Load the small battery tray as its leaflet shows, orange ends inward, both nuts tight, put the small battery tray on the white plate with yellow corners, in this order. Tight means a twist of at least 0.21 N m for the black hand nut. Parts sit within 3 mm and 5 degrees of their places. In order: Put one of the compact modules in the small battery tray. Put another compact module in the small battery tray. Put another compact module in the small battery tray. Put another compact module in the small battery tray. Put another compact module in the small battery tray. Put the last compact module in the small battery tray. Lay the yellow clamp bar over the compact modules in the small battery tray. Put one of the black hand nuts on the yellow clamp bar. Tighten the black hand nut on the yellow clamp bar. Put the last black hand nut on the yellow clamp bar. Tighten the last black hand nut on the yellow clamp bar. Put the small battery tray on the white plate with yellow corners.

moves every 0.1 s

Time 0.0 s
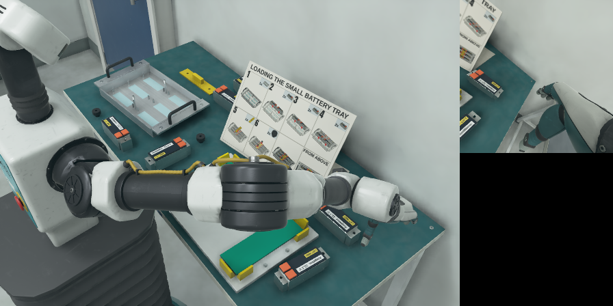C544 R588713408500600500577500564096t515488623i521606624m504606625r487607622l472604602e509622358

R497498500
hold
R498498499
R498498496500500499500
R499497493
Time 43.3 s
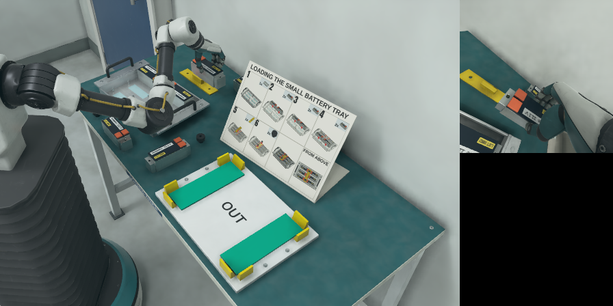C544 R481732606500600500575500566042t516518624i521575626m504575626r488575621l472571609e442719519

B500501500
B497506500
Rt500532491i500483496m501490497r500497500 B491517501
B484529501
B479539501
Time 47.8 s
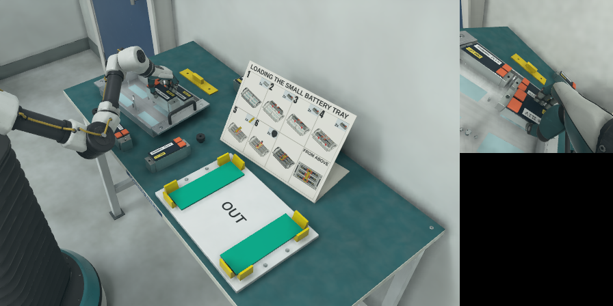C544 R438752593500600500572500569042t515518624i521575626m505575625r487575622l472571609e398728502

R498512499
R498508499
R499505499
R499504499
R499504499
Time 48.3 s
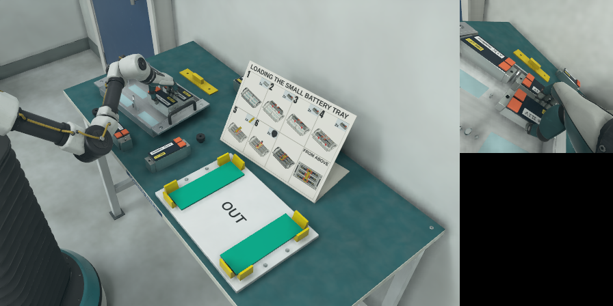C544 R438758593501600500572499569042t516518624i521575626m505575625r487575622l472571609e396731501

R499504499
R499503499
R499502499
R499500499
R500501499
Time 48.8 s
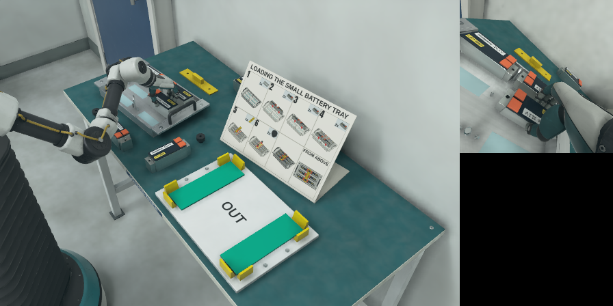C544 R438761593501600501572499569042t516518624i521575625m505575625r487575622l472571609e395732501

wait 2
R499501499t500524495i499487498m500492498r501497500
R499500499t500508499i500496499m500497499r500499500
R499499499t500499500i500501500m500501500r500501500l500501500
R499498499t500497500i500503500m500503500r500503500l500504500
R499497499t500496500i500505500m500506500r500505500l500505500
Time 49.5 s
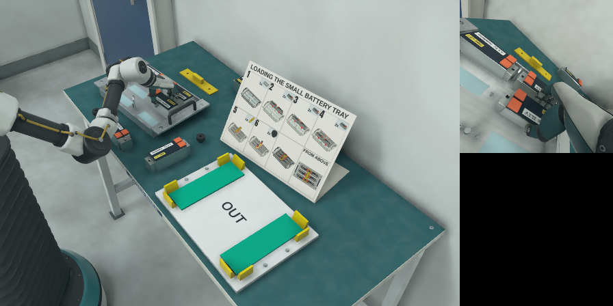C544 R438761593501600500572499569047t516515624i521577626m505576625r487577622l472573609e395731501

R500495499t500492500i500508500m500510500r500507500l501511500
R500491500t500495500i500505500m499512500
R500487501t499498500m499512500l500506500
R502480502t499501500m499510500r501501500l499503500
R504474503m500498500
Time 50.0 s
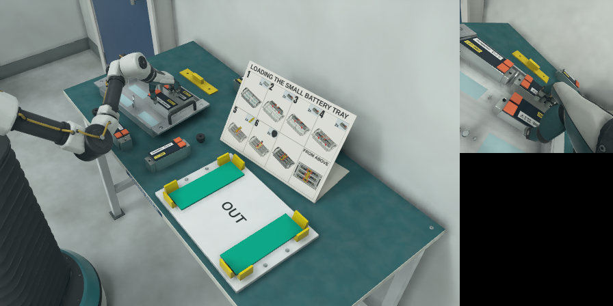C544 R439755594501600501572499569061t515510624i521583626m504589625r487583622l472585610e396730502

R509472506t500501500m500495500
R513475510499500500500m500495500
R517481513
R518488514499500501500m500499500
R512494509
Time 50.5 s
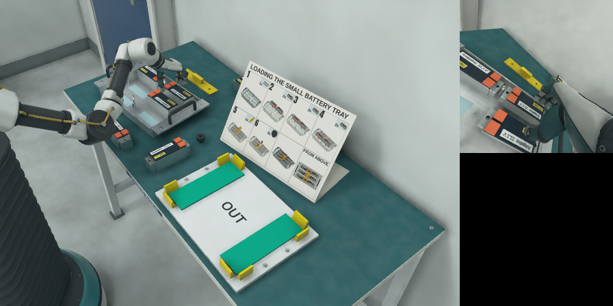C544 R447746600499600499572501569058t515510624i521583626m504583625r488584622l472585610e397724512

R504496503
R500498499
hold
R499498499
B502499499
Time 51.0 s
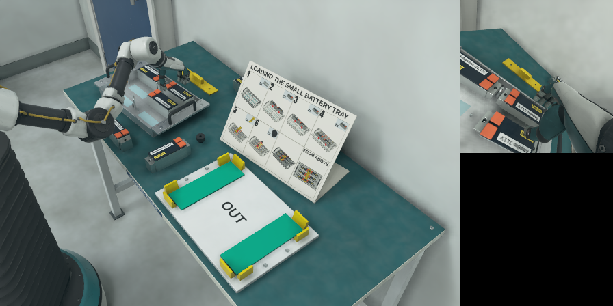C544 R448746600500600499572501569058t515510624i521583626m504583625r488584622l472585610e396723514

B508494496
B517487492
B525479487
B533473484
B539468481
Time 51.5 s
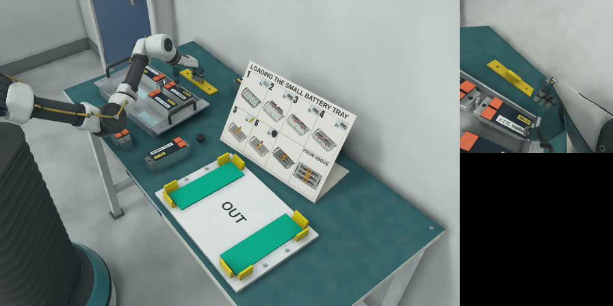C544 R463746604500600499575501566058t515510624i521583626m504583625r488584622l472585610e406723520

B543465478
B545463477
B545464477
B544464478
B541466479
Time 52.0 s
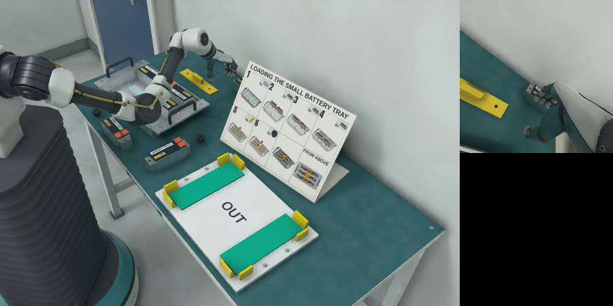C544 R494746612499600499580501560058t515510624i521583626m504583625r488584622l472585610e430723532

B537470481
B531475484
B523481489
B515488493
hold
